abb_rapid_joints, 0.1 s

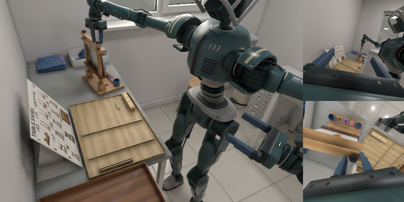R joints 61 79 -37 84 -99 113 -35, 400 -550 359, 0 -1 -100, -57 82 -1, 38. L joints 90 114 -101 107 7 78 -103, 301 380 443, 34 -93 14, -94 -35 0, 110. Torso joints 500. Base. Camera 775 634 876, -43 -66 -61, -86 51 6
T_ROB_R: MoveAbsJ [60.6,78.7,-37.4,83.5,-99.2,112.6,-34.8], vmax, fine, tool0;
T_ROB_R: g_MoveTo 38.4;
T_ROB_L: MoveAbsJ [89.9,114.5,-101.2,107.5,7.1,78.2,-102.9], vmax, fine, tool0;
T_ROB_L: g_MoveTo 110.0;
Set_torso [500.2];
Set_base [0.0,0.0,0.0];

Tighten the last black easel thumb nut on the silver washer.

T_ROB_R: MoveAbsJ [60.5,78.8,-37.3,83.5,-99.1,112.5,-35.1], vmax, fine, tool0;
Set_base [0.1,-0.3,0.0];
